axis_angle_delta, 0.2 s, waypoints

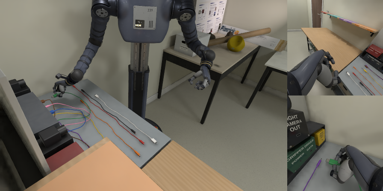R 158 -551 84, 32 -37 -87, -71 -70 4, 5, tips 18 32 106, 18 60 108, 7 45 63, -10 42 56, -22 42 51. L 358 253 294, 24 -73 -65, -95 -31 0, 13, tips 17 -27 107, 17 -67 108, 6 -44 74, -10 -40 66, -21 -39 60. Base. Camera 1105 -101 786, -80 10 -59, 8 99 6

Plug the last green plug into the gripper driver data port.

right position: 0.5 -2.3 -1.1; rotation: -0.07 0.45 -0.89 1.6; gripper: 0.0; thumb: 0.0 0.6 -0.3; index: 0.1 -0.7 -0.3; middle: 0.0 -0.1 0.0; ring: 0.0 0.0 0.0; little: 0.0 0.0 0.0
left position: 0.0 0.0 0.0; gripper: 1.3; thumb: 0.0 0.0 0.0; index: 0.0 0.0 0.0; middle: 0.0 0.0 0.0; ring: 0.0 0.0 0.0; little: 0.0 0.0 0.0
base: 0.0 0.0 0.0
